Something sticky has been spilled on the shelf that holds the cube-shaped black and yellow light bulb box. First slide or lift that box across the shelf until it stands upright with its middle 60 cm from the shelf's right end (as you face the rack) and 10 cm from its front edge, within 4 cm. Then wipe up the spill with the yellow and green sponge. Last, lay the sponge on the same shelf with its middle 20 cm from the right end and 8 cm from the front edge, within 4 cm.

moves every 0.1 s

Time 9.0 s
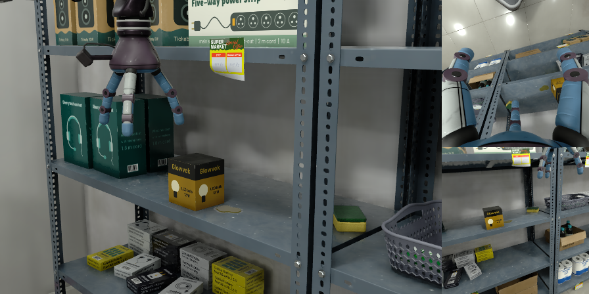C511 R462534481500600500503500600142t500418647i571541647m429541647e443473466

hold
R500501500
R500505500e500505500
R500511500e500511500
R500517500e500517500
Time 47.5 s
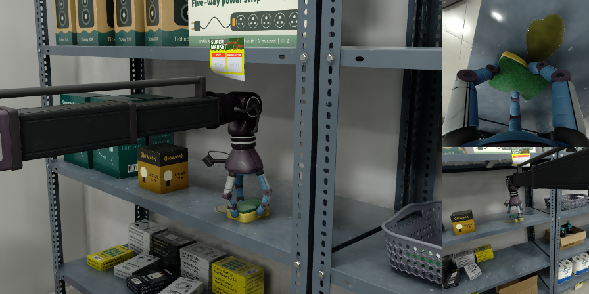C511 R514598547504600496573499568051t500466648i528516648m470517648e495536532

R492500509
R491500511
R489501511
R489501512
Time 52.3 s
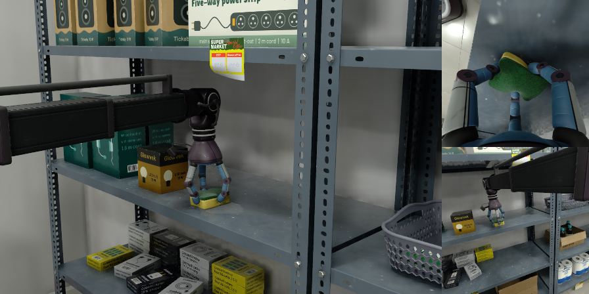C511 R491598573504600496573499568052t500466648i528517648m469518648e474536555

hold
hold
hold
hold
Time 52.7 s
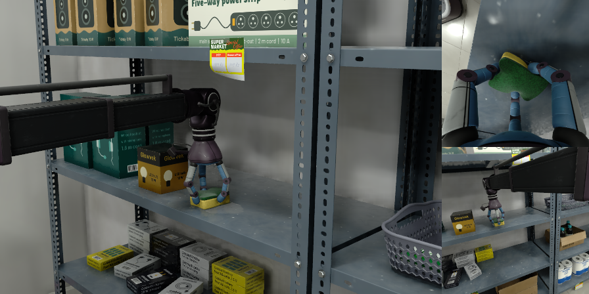C511 R491598573504600496573499568052t500466648i528517648m469518648e474536555

hold
hold
hold
hold
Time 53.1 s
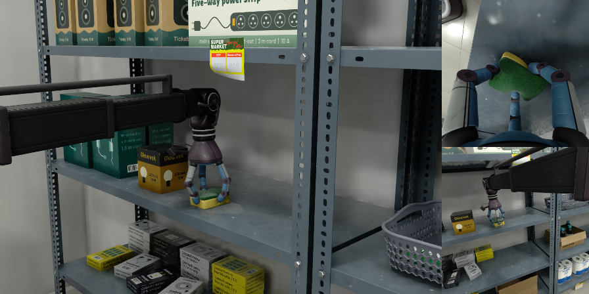C511 R491598573504600496573499568052t500466648i528517648m469518648e474536555

hold
hold
hold
hold
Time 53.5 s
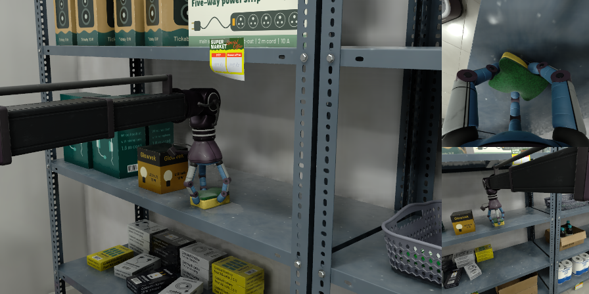C511 R491598573504600496573499568052t500466648i528517648m469518648e474536555

hold
hold
hold
R498500502
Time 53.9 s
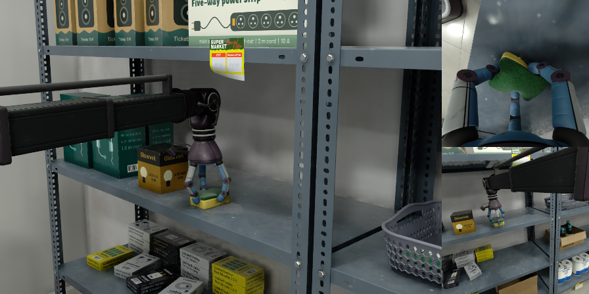C511 R491598573504600496573499568052t500466648i528517648m469518648e474536555

R497500503
R496500505
R495500506
R494500507
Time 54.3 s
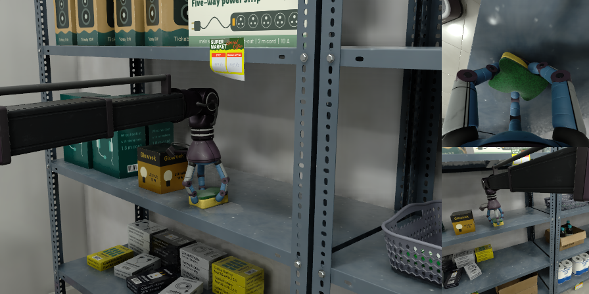C511 R489598574504600496573499568052t500466648i528517648m469518648e473536556

R494500506
R495500506
R496500504
hold
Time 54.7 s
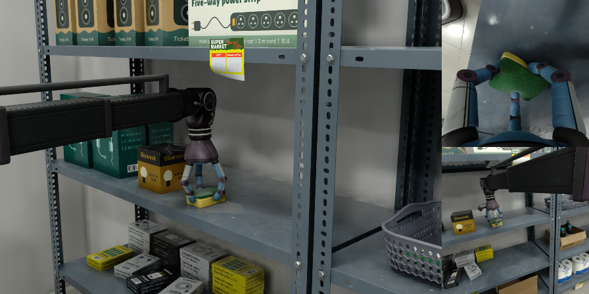C511 R488598576504600496573499568052t500466648i528517648m469518648e471536558

R500500500
R502500498
R504500496
R506500494
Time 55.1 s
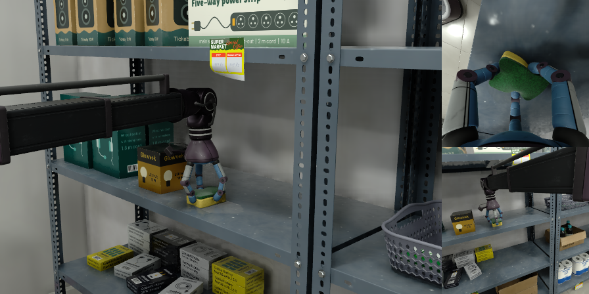C511 R488598575504600497573499568052t500466648i528517648m470518648e472536557

R507500493
R508500492
R508500491
R508500491
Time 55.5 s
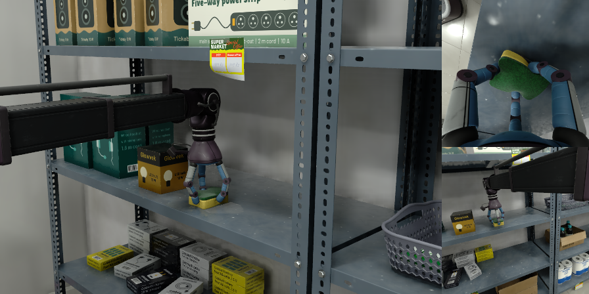C511 R491598573504600497573499568052t500466648i529517648m470518647e474536555

R508500492
R508500492
R509500491
R509500491
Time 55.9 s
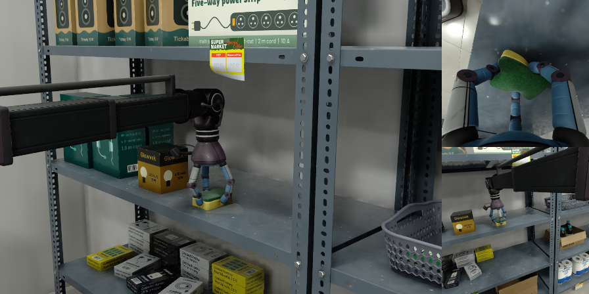C511 R493598570504600497573500568052t500466648i529516648m470518647e476536552

R509500491
R509500491
R508500491
R508500491
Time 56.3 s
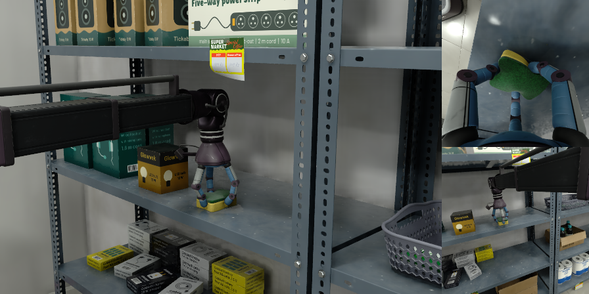C511 R496598567504600497573500568052t500466648i529516648m470518647e478536550

R508500491
R509500491
R509500491
R509500491
